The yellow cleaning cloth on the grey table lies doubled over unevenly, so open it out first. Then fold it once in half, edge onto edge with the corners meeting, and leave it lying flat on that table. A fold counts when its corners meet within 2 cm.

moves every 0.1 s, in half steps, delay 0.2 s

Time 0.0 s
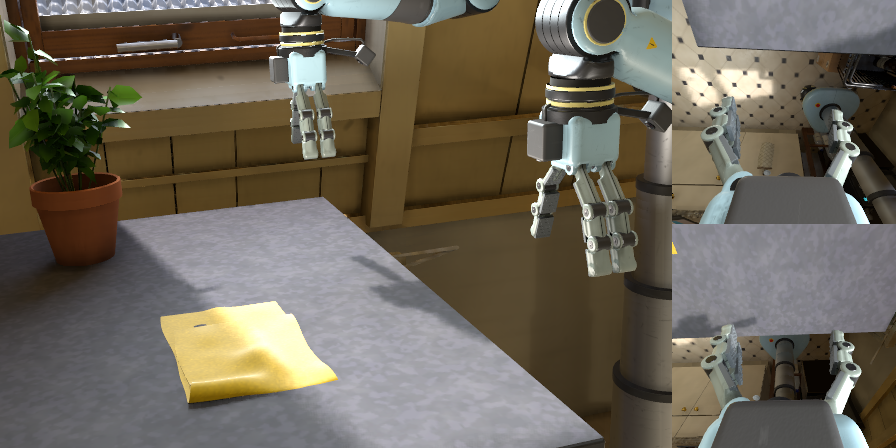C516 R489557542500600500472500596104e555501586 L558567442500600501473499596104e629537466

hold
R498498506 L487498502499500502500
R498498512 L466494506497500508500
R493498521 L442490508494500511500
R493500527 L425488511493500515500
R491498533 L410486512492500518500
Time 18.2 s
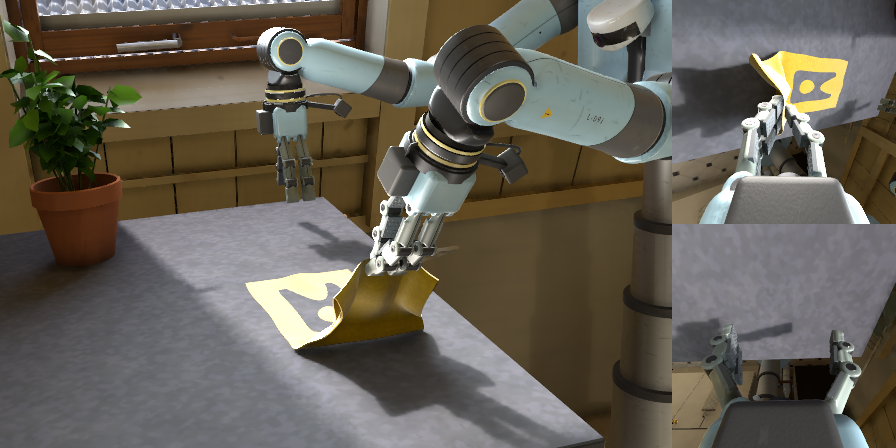C516 R480580570500600500472500596104e551540600 L512569441461581543471445578003e599535462

L519558456506492513500
L512554470499492510500
L508546482496494507500
L506538487496494505500
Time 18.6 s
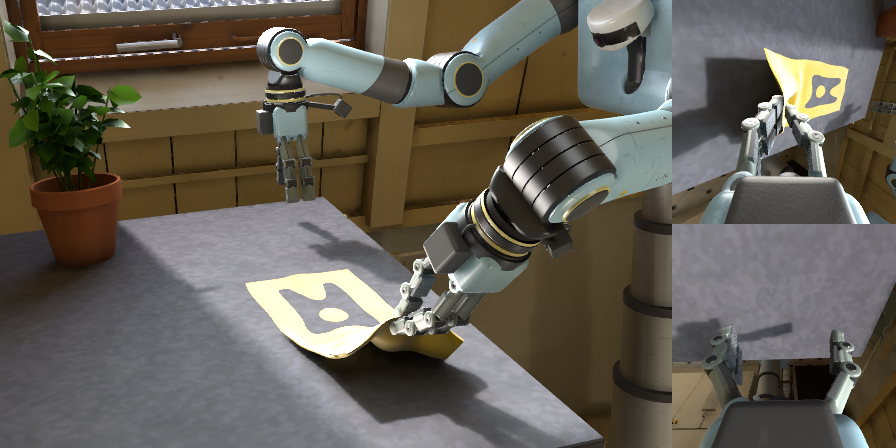C516 R480580569500600500472500596104e551540600 L516581430450572548474435571003e602534458

L504520493
hold
hold
hold
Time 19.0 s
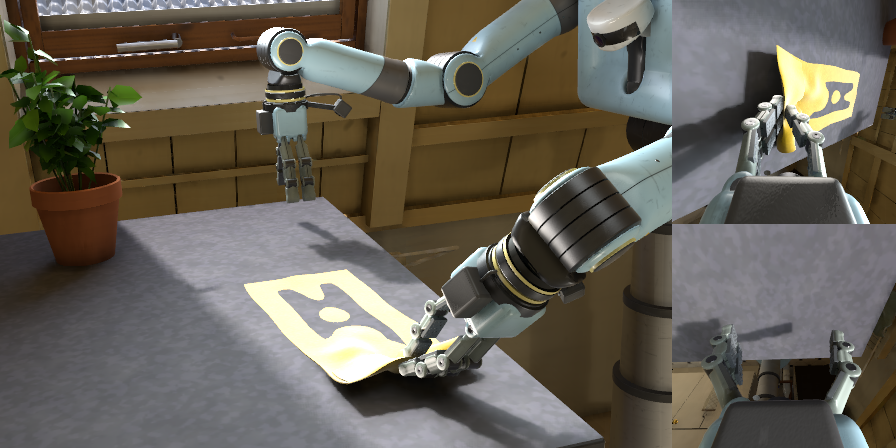C516 R480580570500600500472500596104e551540600 L517587428446571545474435572003e604536458

hold
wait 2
L498484506501502498500
L497468509501502496500
L494454511501502496500
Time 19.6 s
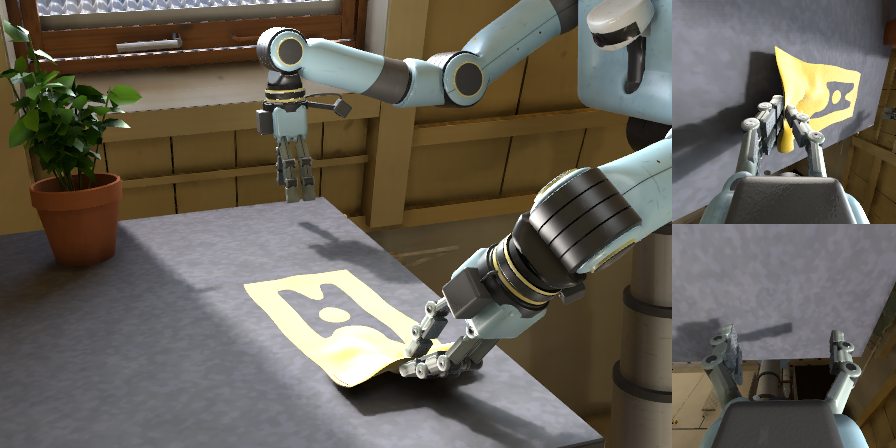C516 R480580570500600500472500596104e551540600 L517586428447572545474436572003e604536458

L495448515501504496500
L490438522500504494500
L487436532496504488500
L483442543485506482500
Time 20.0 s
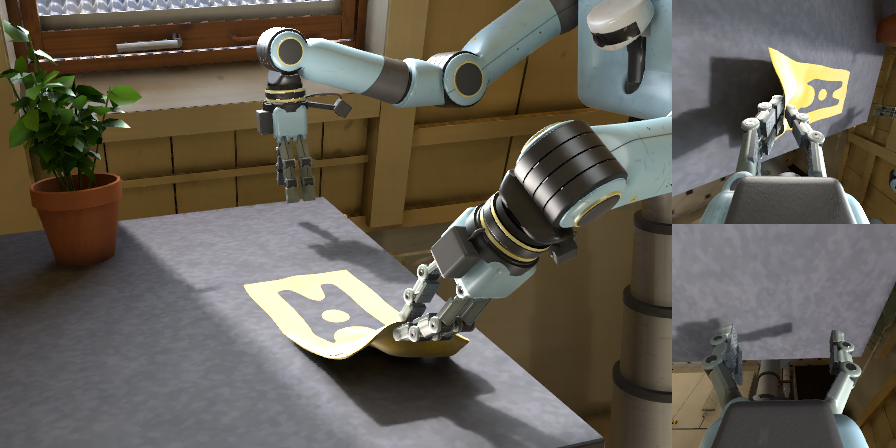C516 R480580570500600500472500596104e551540600 L515577431450573546473436572003e604535458

L480448552478508478500
L476454558474508477500
L476458558474508477500
L475468563480508478500
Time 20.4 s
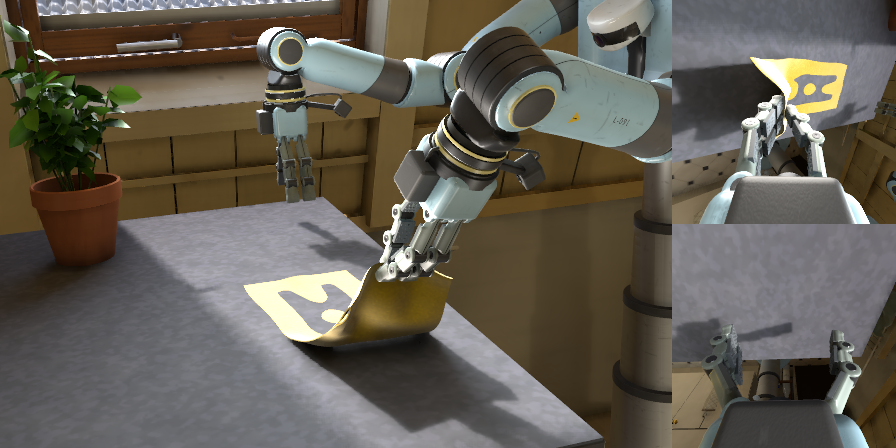C516 R480580570500600500472500596104e551540600 L511564441464586536468452582003e596534464

L473478569489508482500
L473490575502506488500
L471500579510504495500
L470512576513502500500
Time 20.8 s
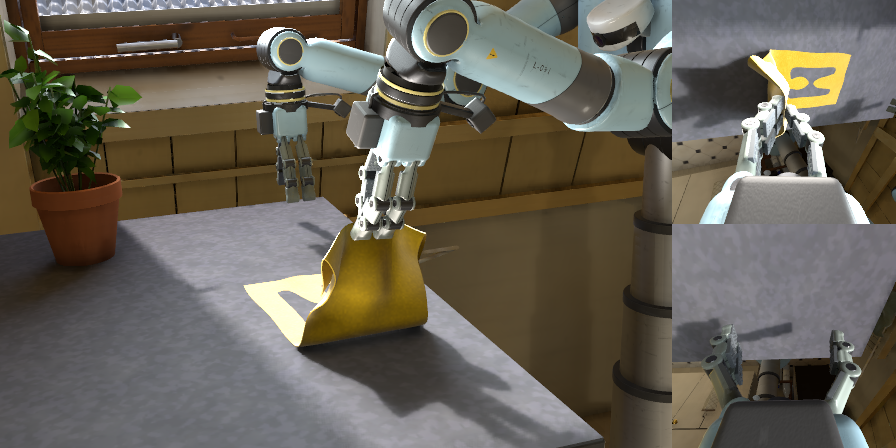C516 R480580570500600500472500596104e551540600 L506559454476593529467464587003e588532472

L471522575514502503500
L475532570513502504500
L478542566513500504500
L478550560513500504500
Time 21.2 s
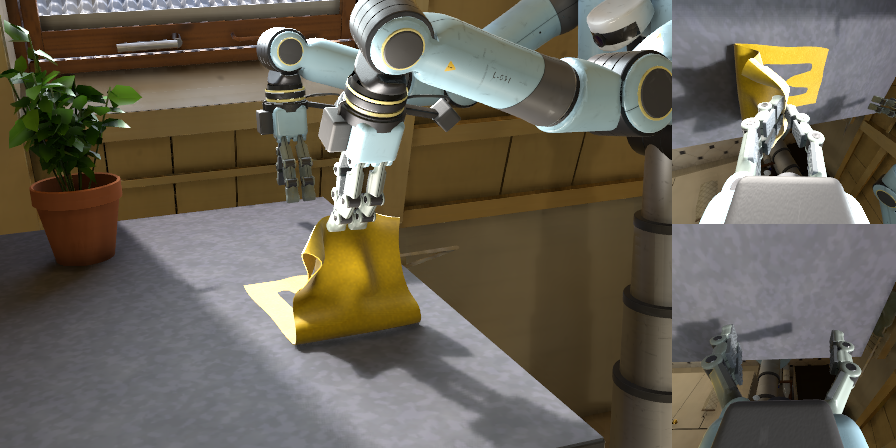C516 R480580570500600500472500596104e551540600 L500564472477589539469456584003e583534481

L480556552511500504500
L484558541499500502500
L489556532486500497500
L492550525483500494500
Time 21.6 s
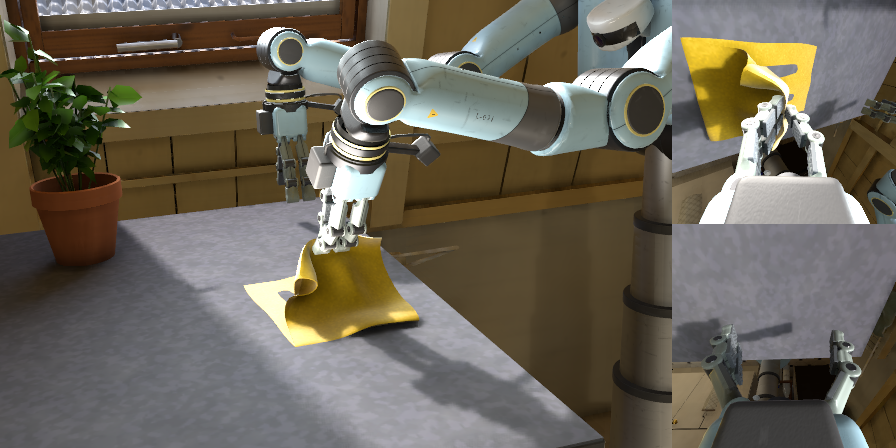C516 R480580570500600500472500596104e551540600 L495575483476586544470450581003e583539487

L494542517485500495500
L497534509487498496500
L499524508491500497500
L501512504
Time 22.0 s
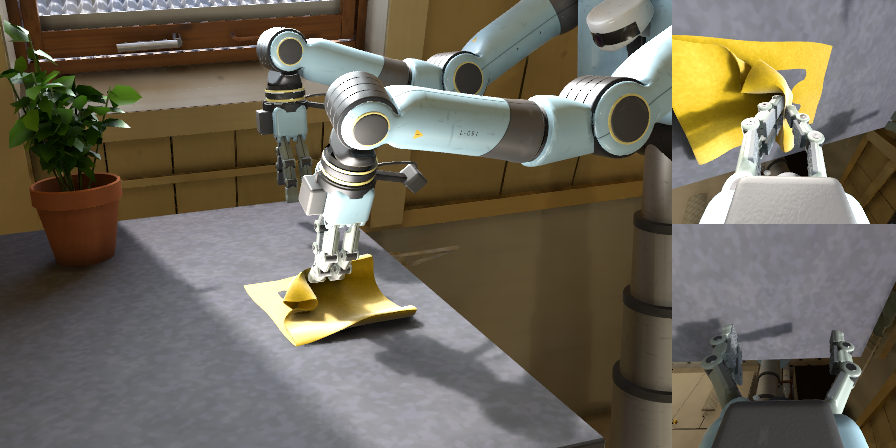C516 R480580570500600500472500596104e551540600 L494585487479592534468460586003e581541493

L501502503498500499500
hold
hold
L501486498504498501500
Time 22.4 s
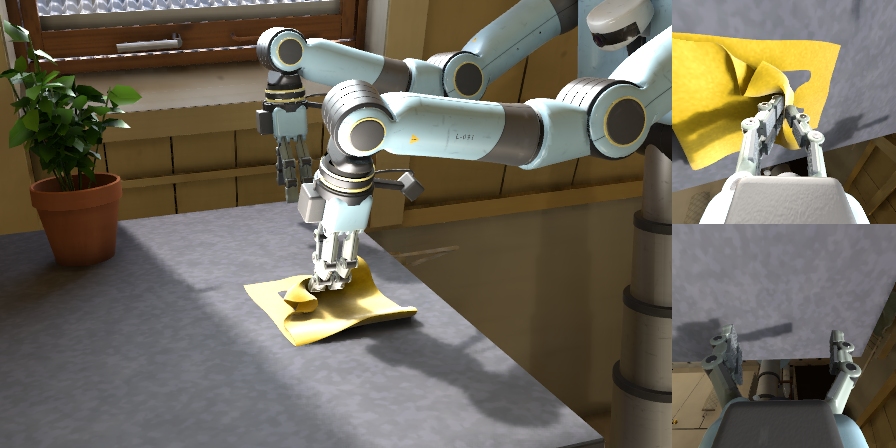C516 R480580570500600500472500596104e551540600 L494587487480592532468463587003e581541494

L504472495506496502500
L506458489509496505500
L509452486511496506500
L508450482517496506500
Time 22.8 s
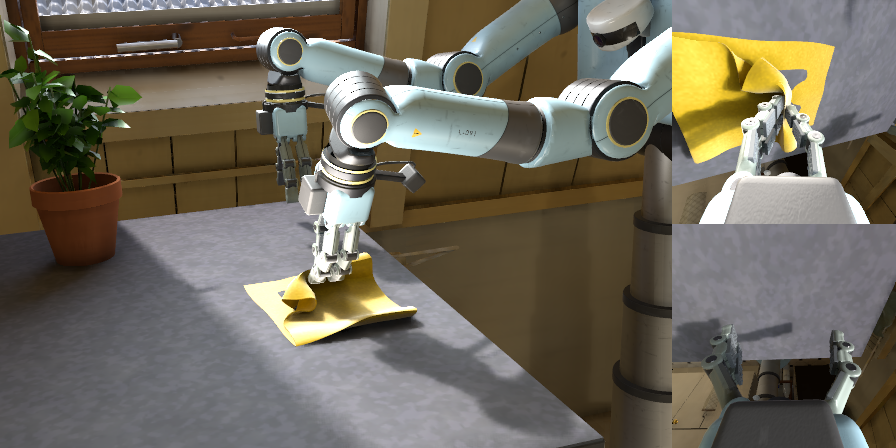C516 R480580570500600500472500596104e551540600 L494582486477591535466459585003e582542492

L511454480521496507500
L509460480518498508500
L508468484515498507500
L504480493
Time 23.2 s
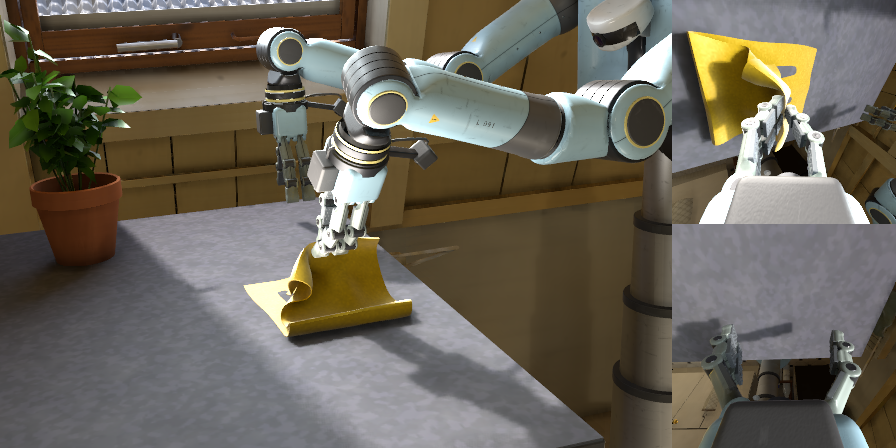C516 R480580570500600500472500596104e551540600 L496572482472585545467447578003e585541485

hold
hold
L500500500
hold
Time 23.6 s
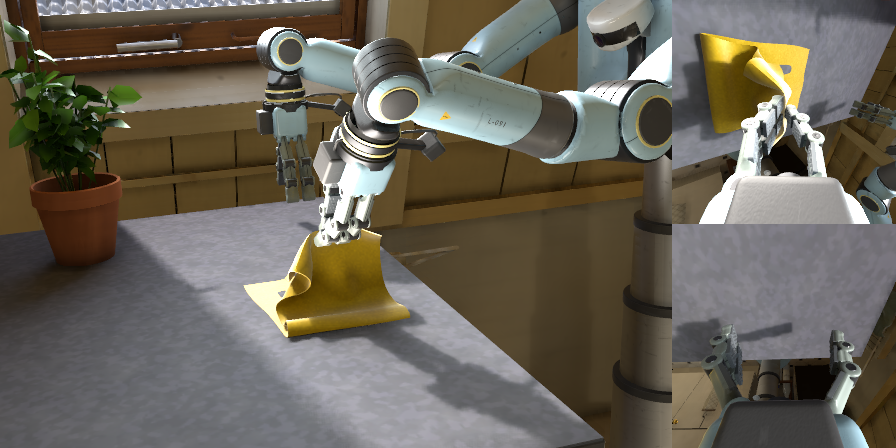C516 R480580570500600500472500596104e551540600 L497570481470582548467444576003e585541484

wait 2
L505486491494502498500
L509474480488502498500
L512462470482504498500
L517458463476506496500
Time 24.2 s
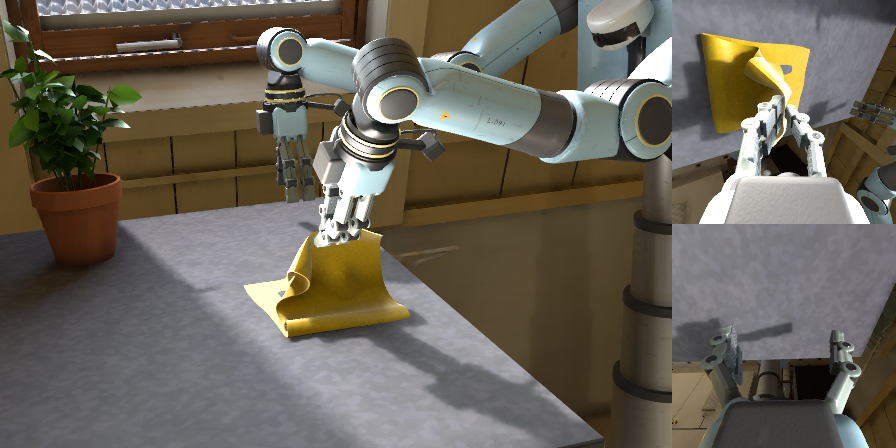C516 R480580570500600500472500596104e551540600 L497568480471584546467446578003e585540483

L518456451470506494500
L521460444466506493500
L521470444466508493500
L519478449471506492500
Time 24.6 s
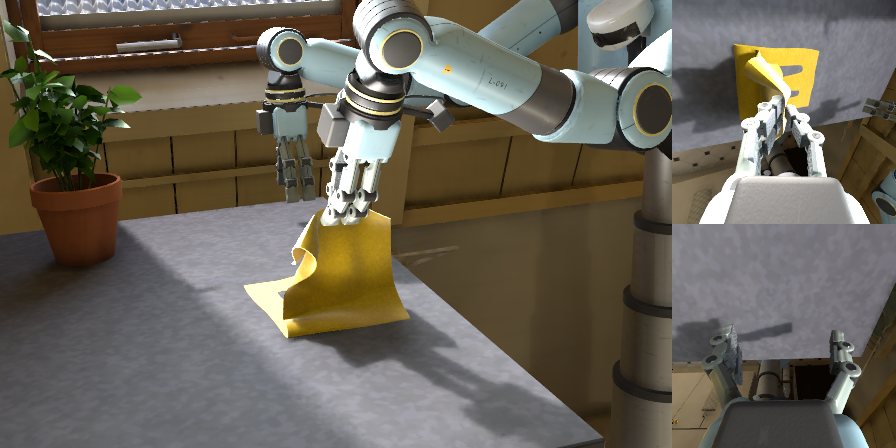C516 R480580570500600500472500596104e551540600 L500560471475592531469462587003e583536482

L516486459477504494500
L513488468480504496500
L508494484
hold
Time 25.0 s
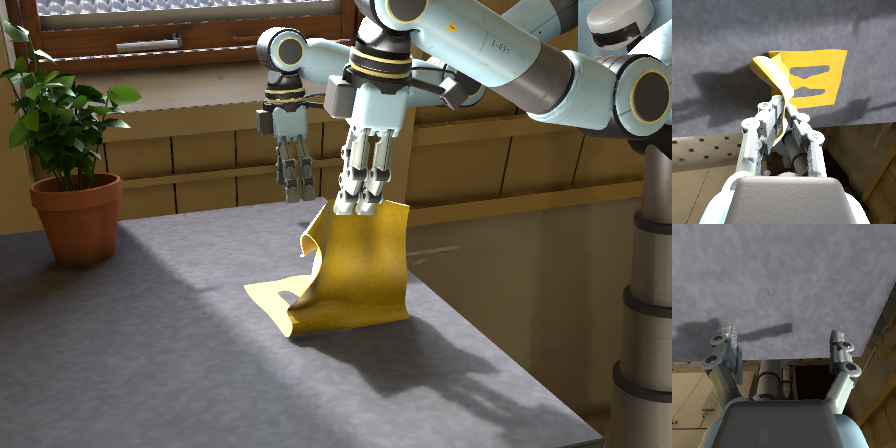C516 R480580570500600500472500596104e551540600 L504556461479597513472481594003e582533481

hold
hold
hold
hold
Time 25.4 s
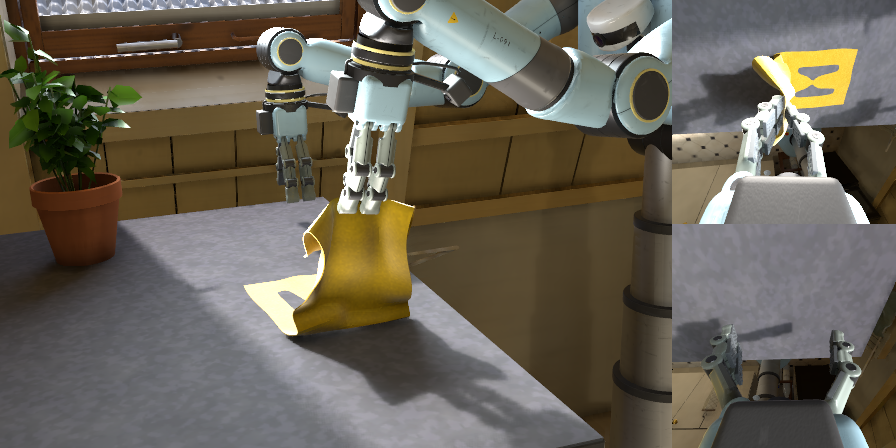C516 R480580570500600500472500596104e551540600 L504555460480597511472484595003e582533482

hold
hold
L502498501498500499500
hold
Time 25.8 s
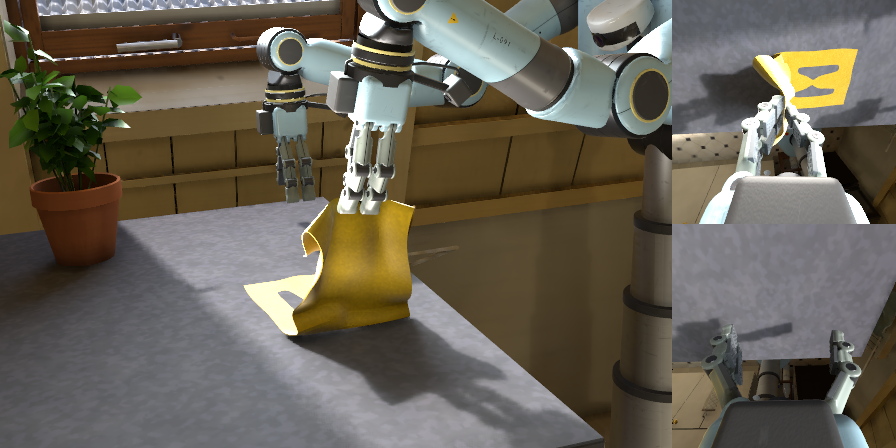C516 R480580570500600500472500596104e551540600 L504555460480597511472484595003e582533482

hold
L500500500
hold
hold
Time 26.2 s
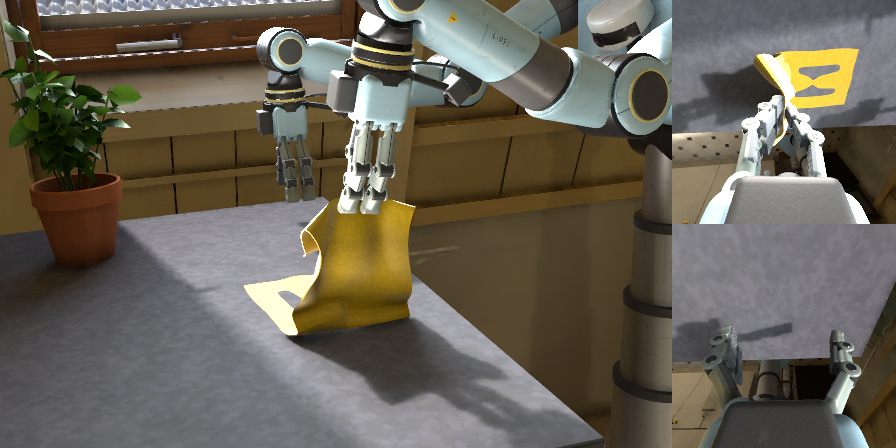C516 R480580570500600500472500596104e551540600 L504555460481598510472485595003e582533482

hold
L502498501
hold
hold
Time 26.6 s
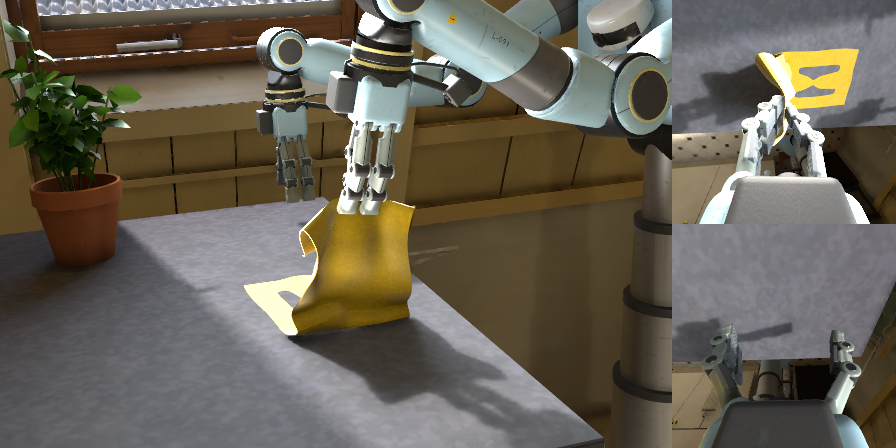C516 R480580570500600500472500596104e551540600 L504555460481598510472485595003e582533482

L499500502502500501500
L497504509506500502500
L494508517513500504500
L491512527519500506500
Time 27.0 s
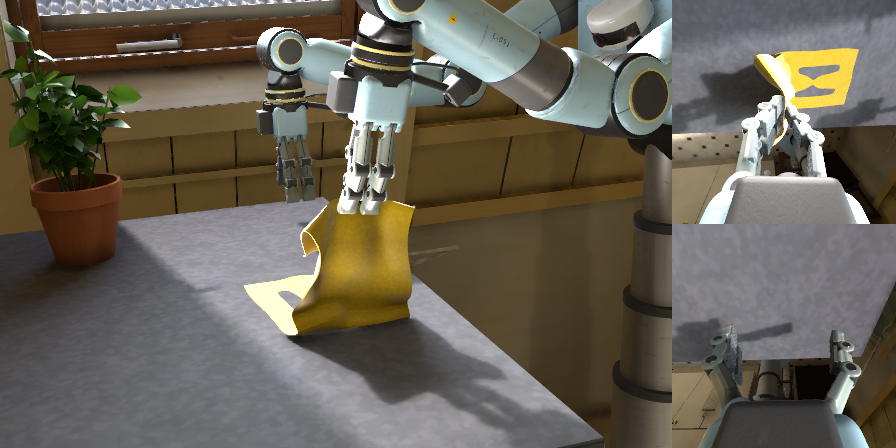C516 R480580570500600500472500596104e551540600 L504555460480597511472484595003e582533482

L489516532523500508500
L487522538527500509500
L487526540531500508500
L485530539533502509500
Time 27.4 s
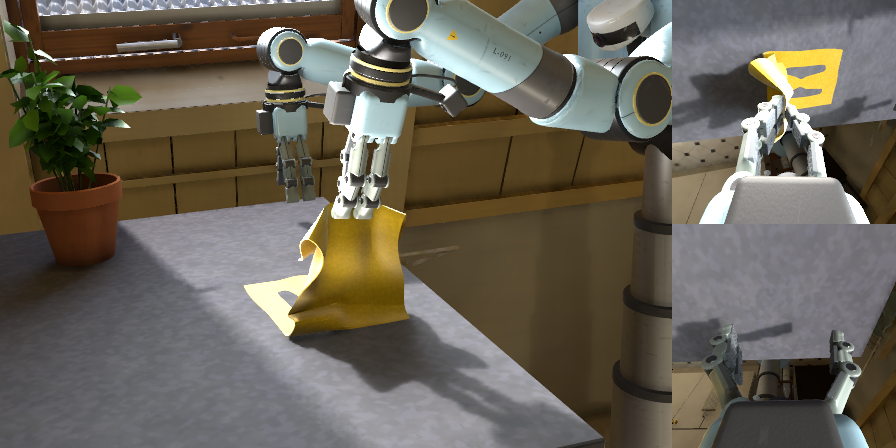C516 R480580570500600500472500596104e551540600 L502558465477595522473472592003e583534481

L485534537530502510500
L489538534530502510500
L489540532530502510500
L491538527528504510500
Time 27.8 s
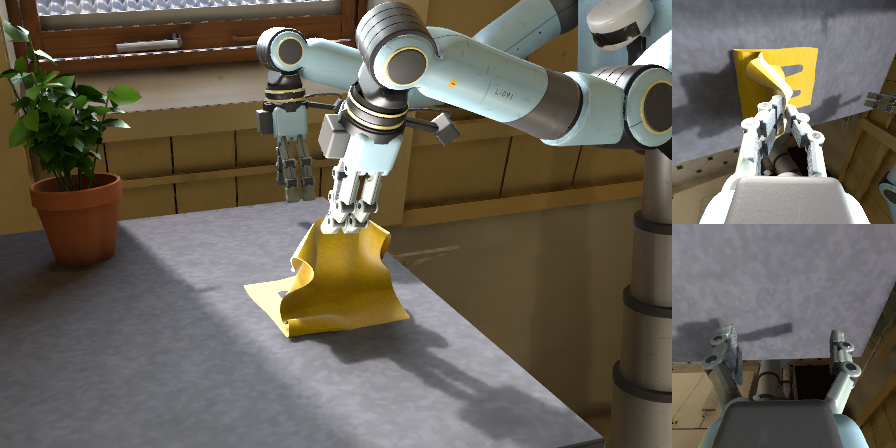C516 R480580570500600500472500596104e551540600 L499566474471585545477448582003e586538480

L490532522523504508500
L494524519517502506500
L495518515513500504500
L497510508508500503500
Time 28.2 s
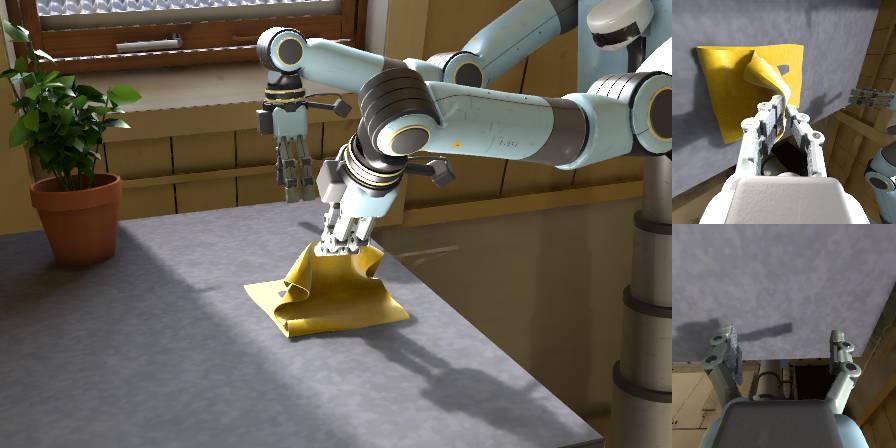C516 R480580570500600500472500596104e551540600 L496573479468573561482432571003e586538480

hold
hold
hold
hold
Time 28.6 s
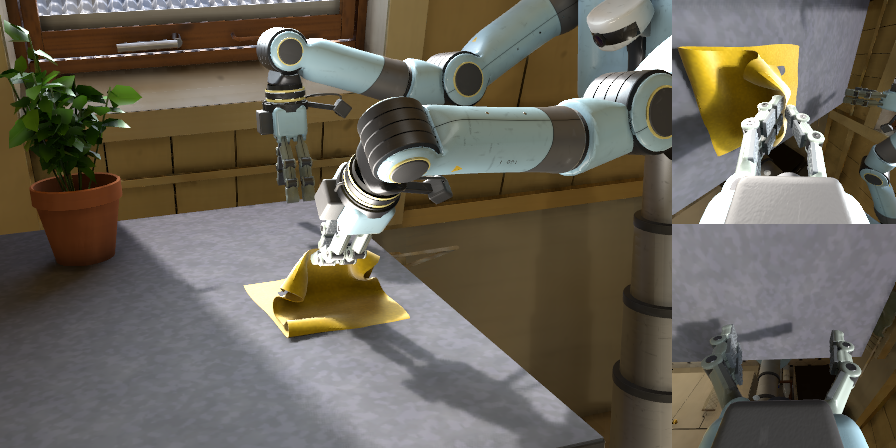C516 R480580570500600500472500596104e551540600 L496575481467569564483429568003e586538480

hold
L505488491494500498500
L511474480485498495500
L515460469477498492500
L517456463473498491500
L519454456469496492500
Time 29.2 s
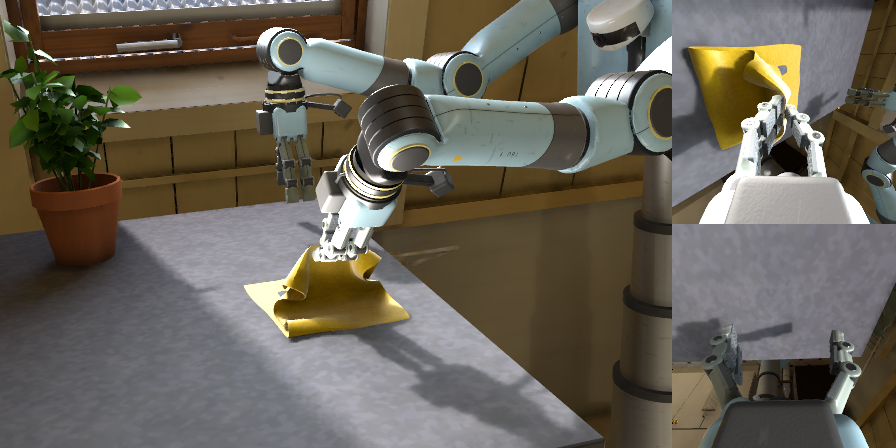C516 R480580570500600500472500596104e551540600 L497572478468575559481435573003e586538479

L522456448465496490500
L524462441463498492500
L526470435463498492500
L528484429463498492500
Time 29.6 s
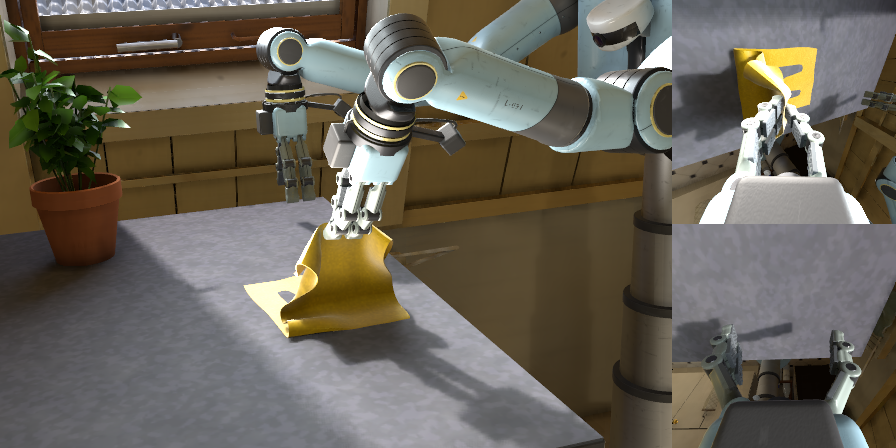C516 R480580570500600500472500596104e551540600 L501563468472588539475454586003e586536478

L529496425465500492500
L531514426476500496500
L531528426
L530540428497500501500
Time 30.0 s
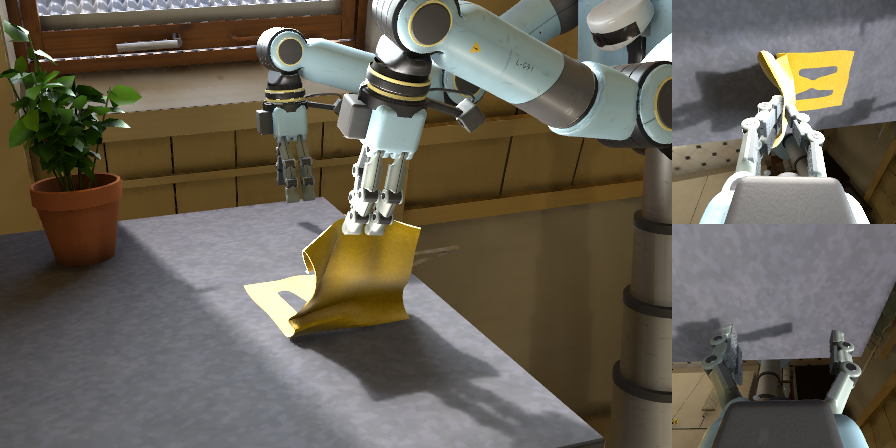C516 R480580570500600500472500596104e551540600 L507560453476596515473478594003e588536475

L529546434501500504500
L526552441504498506500
L522556446510498508500
L518556458512498508500
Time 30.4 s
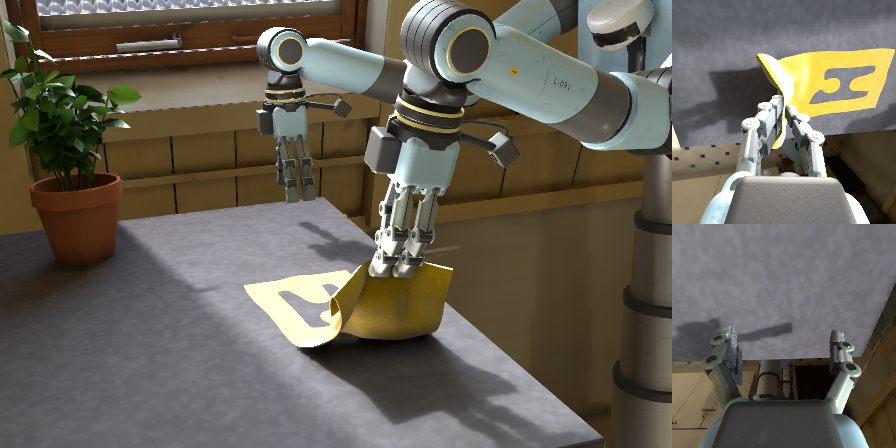C516 R480580570500600500472500596104e551540600 L512568439475596514473479594003e592537470

L515550469512498508500
L511540479511500506500
L508530484509500503500
L503516491
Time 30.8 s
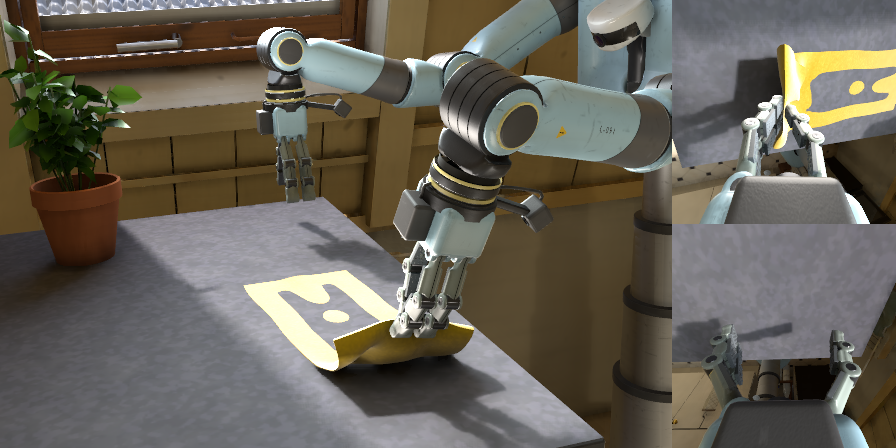C516 R480580570500600500472500596104e551540600 L516580430470593522473470592003e597536464

hold
L502498501
hold
hold
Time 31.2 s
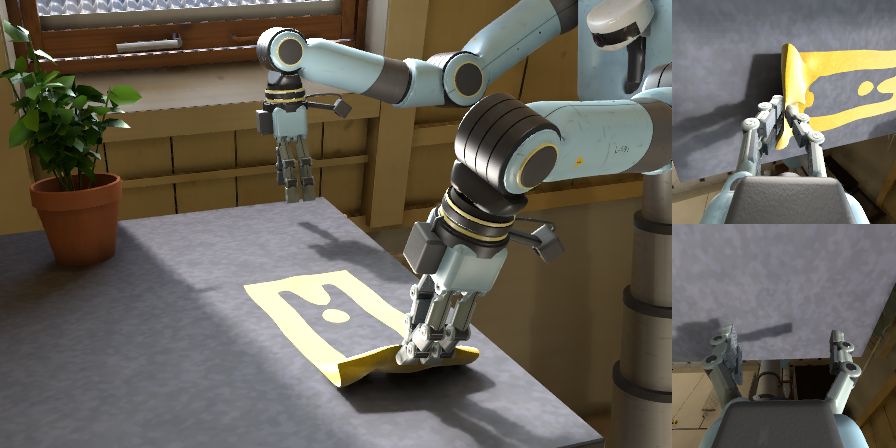C516 R480580570500600500472500596104e551540600 L516584428469591526474466590003e597533463

hold
hold
hold
hold
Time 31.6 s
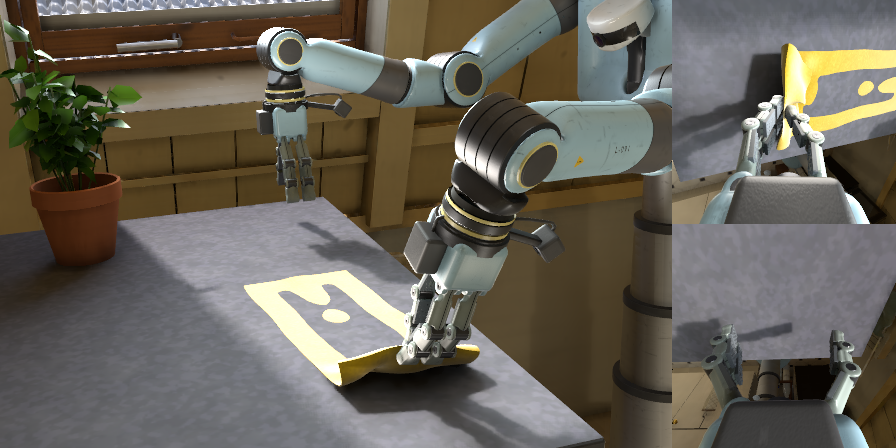C516 R480580570500600500472500596104e551540600 L516584428469591526474466590003e597534463

hold
hold
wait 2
L497488508498500499500
L495476515494500498500
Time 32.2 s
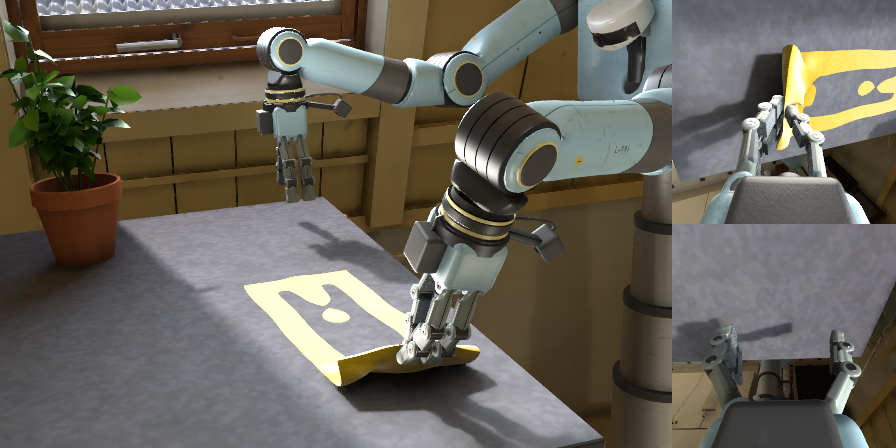C516 R480580570500600500472500596104e551540600 L516584428469591526474466590003e597534463

L492466525493502496500
L488460530494502494500
L485458539492502493500
L481460551491500495500
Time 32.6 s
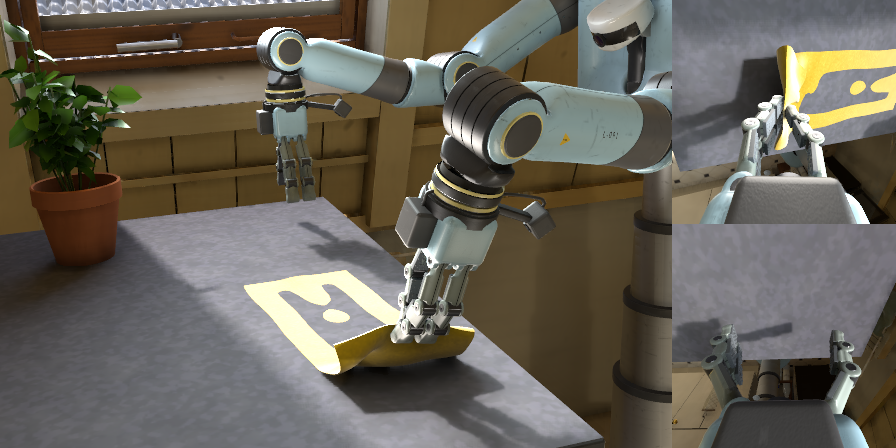C516 R480580570500600500472500596104e551540600 L515578432471593521474471592003e596536465

L475470561
L474482565
L473492567503502499500
L475498570506502500500
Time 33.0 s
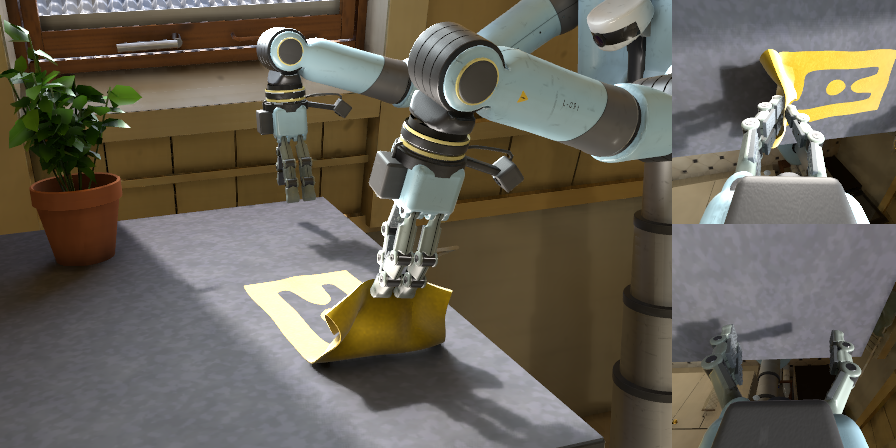C516 R480580570500600500472500596104e551540600 L510571444473595517473475593003e592539471

L474504571511500504500
L475508570515500505500
L476514566515500505500
L475514561515500505500
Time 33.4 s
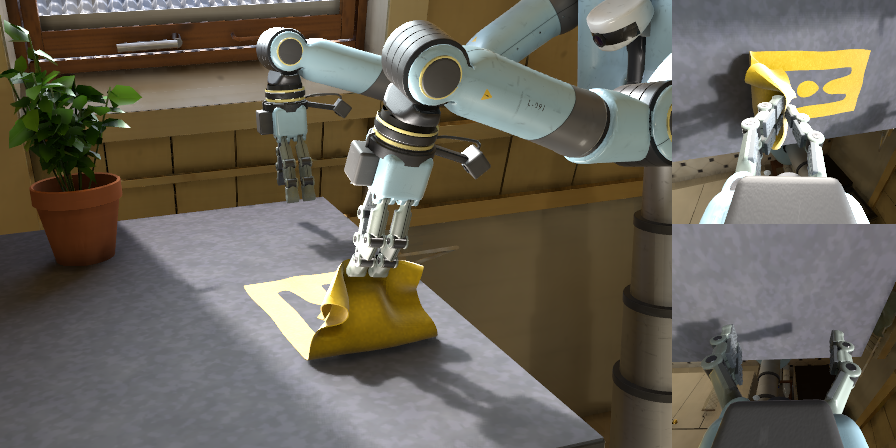C516 R480580570500600500472500596104e551540600 L504572459472593524474469591003e590542478

L480512554513500504500
L482508547511500504500
L488508536509500503500
L491506527508500503500
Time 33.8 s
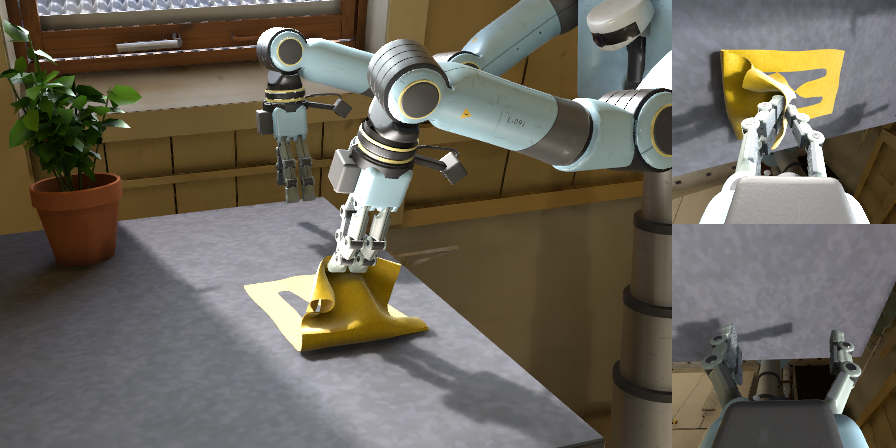C516 R480580570500600500472500596104e551540600 L500575470470590532474460588003e588544482

L496502513
hold
hold
hold
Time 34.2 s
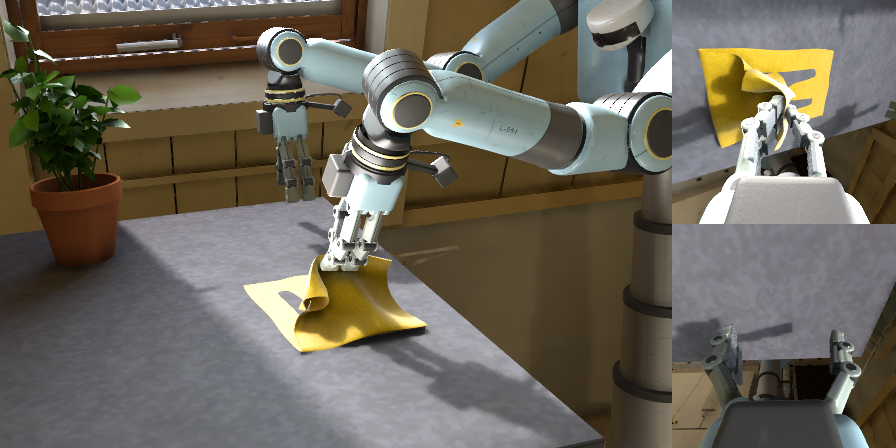C516 R480580570500600500472500596104e551540600 L498576474469588535475457586003e588545484

hold
hold
hold
hold
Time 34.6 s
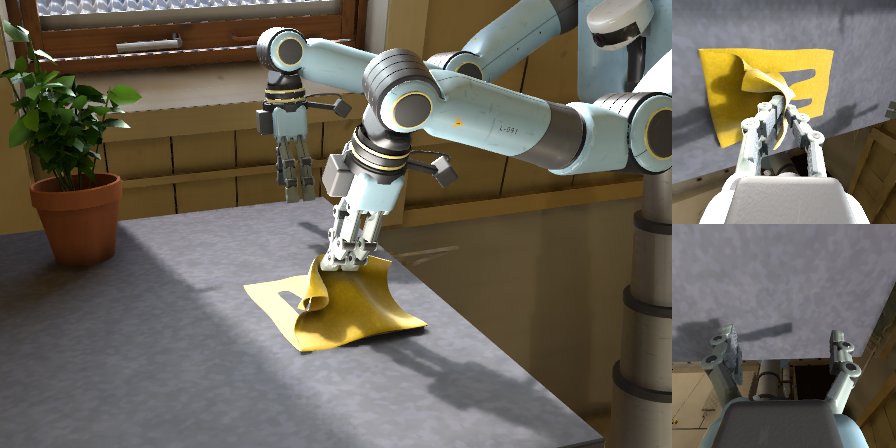C516 R480580570500600500472500596104e551540600 L498576474469588535475457587003e588545484

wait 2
L498498512
L492494523
L489492532
L489490534500502500500
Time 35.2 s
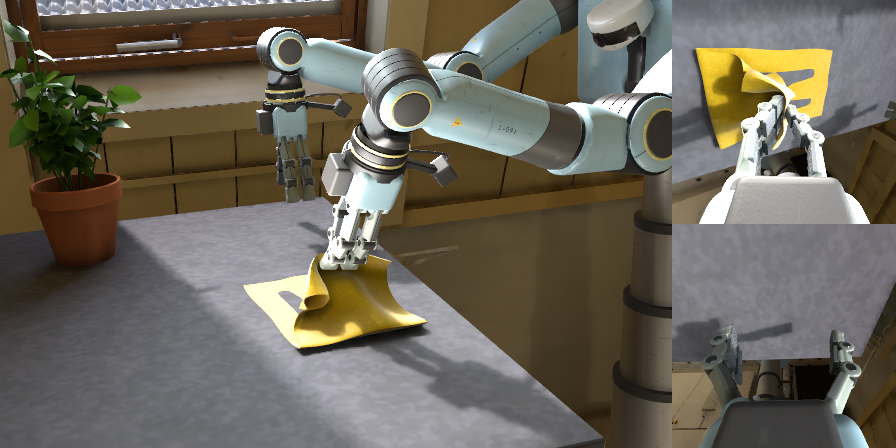C516 R480580570500600500472500596104e551540600 L498575476469588535475457586003e587545485

L490492530
L492494523502500501500
L496496513
hold
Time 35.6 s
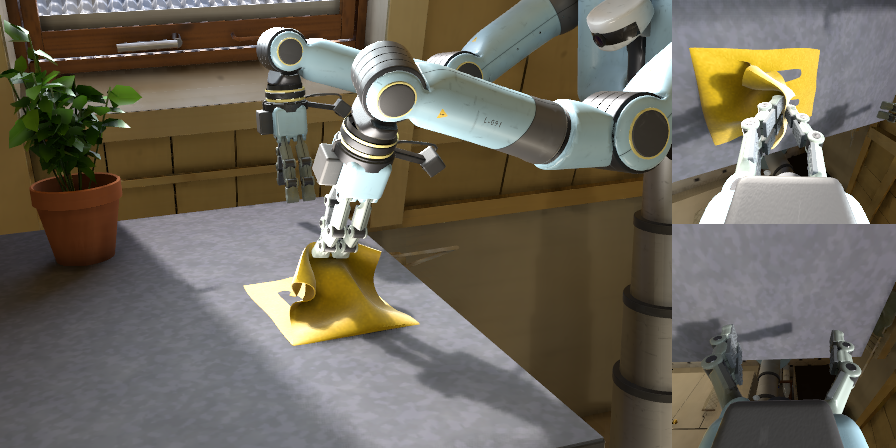C516 R480580570500600500472500596104e551540600 L496574482469588536475456587003e586545488

hold
hold
hold
hold
